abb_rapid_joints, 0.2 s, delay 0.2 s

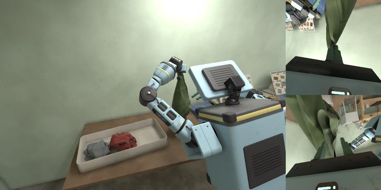R joints 103 47 -72 99 143 -56 -58, 485 -65 372, -12 94 -32, -99 -12 0, 45. L joints 152 37 -86 96 102 -62 29, 517 67 605, 64 -55 -54, 65 76 0, 3. Torso joints 454. Base. Camera -428 635 906, 89 -23 -40, -29 -95 -9
T_ROB_R: MoveAbsJ [103.3,46.6,-71.6,98.6,143.0,-55.8,-58.3], vmax, fine, tool0;
T_ROB_R: g_MoveTo 45.1;
T_ROB_L: MoveAbsJ [152.2,36.8,-86.1,95.8,102.3,-61.7,29.0], vmax, fine, tool0;
T_ROB_L: g_MoveTo 2.8;
Set_torso [454.1];
Set_base [0.0,0.0,0.0];

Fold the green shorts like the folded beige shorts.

T_ROB_R: MoveAbsJ [104.6,46.9,-73.4,98.7,144.3,-55.0,-59.1], vmax, fine, tool0;
T_ROB_L: MoveAbsJ [152.3,36.9,-86.0,95.8,102.3,-61.6,29.0], vmax, fine, tool0;
T_ROB_L: g_MoveTo 0.5;
Set_base [-0.1,0.0,0.0];
